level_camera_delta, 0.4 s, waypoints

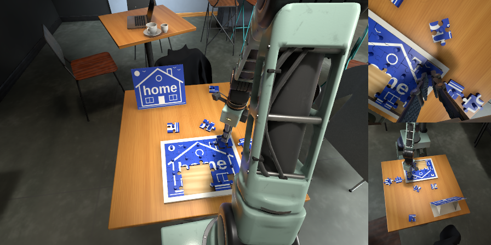R 171 598 439, 0 100 0, 51 0 86, 11. Base. Camera 663, 0 76 65, 100 0 0

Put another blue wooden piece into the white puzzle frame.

R500505501500500500489 B500500500
